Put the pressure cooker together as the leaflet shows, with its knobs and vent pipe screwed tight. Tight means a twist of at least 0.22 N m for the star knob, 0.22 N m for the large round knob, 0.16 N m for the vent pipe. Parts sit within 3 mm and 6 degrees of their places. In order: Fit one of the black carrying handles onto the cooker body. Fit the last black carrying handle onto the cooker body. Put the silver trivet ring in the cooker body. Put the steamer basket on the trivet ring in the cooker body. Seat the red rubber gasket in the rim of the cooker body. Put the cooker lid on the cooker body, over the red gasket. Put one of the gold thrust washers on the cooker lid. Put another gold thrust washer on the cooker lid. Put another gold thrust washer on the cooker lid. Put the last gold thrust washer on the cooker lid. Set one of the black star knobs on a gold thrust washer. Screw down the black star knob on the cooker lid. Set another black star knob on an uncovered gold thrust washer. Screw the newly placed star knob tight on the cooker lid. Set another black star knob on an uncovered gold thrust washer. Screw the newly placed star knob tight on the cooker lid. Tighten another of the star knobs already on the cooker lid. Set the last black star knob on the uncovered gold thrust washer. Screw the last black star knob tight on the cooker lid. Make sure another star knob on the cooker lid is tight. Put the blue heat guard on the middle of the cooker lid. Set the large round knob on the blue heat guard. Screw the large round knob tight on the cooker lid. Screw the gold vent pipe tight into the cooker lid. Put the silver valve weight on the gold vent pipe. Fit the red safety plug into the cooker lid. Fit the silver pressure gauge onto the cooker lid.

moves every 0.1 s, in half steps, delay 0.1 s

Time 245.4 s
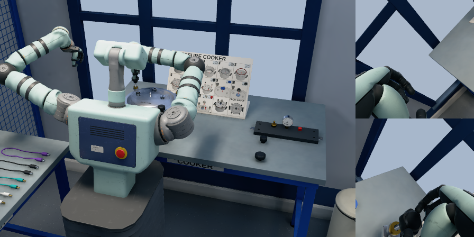C531 R449715699493600499512502599019t513517591i514560592m505538553e518677646 L381700708500600500472500404017t514482591i514440592m505463563e323677635

R501508498
R501508498
R501508498
R501508496
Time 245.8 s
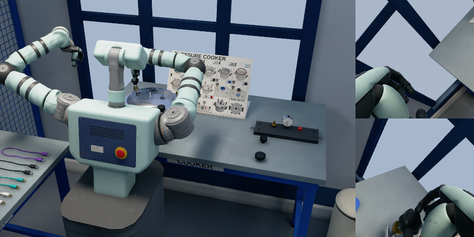C531 R448717699491600498512503599019t513517591i514560592m505538553e519678647 L380700708500600500472500404017t514482591i514440592m505463563e323677635

R501508496
hold
hold
hold
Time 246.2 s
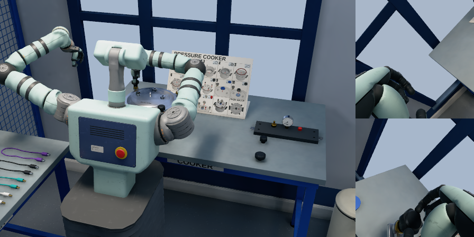C531 R448719699491600498512503599019t513518590i514560592m505538553e519679647 L381700708500600500472500404017t514482591i514440592m505463563e323677635

R501496498
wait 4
Rt500503499i501494498
Rt500501500i500499500
Rt500499500i500501500
Rt500498500i500502500
Rt500497500i500502500
Rt500497500i500503500
Rm500500501
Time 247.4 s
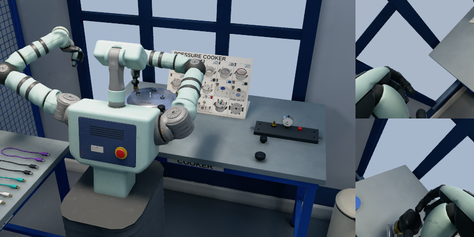C531 R448719699491600498512503599022t513515591i514563592m505538553e519679647 L381700708500600500472500404017t514482591i514440592m505463563e323677635

Ri500502499m500499504
R501498496503500495500m500500505
R501500496504498486500m500500505
R501502496504498484500m500500505
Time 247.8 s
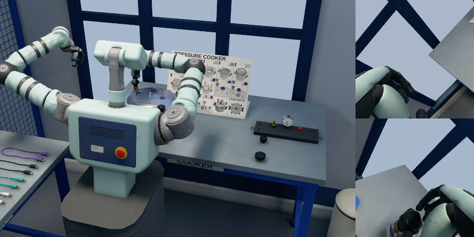C531 R449720699494600499512502599025t513514591i514565591m505537557e518679647 L381700708500600500472500404017t514482591i514440592m505463563e323677635

R501500496502500491500m500499504
hold
hold
Rt501505500i500495500
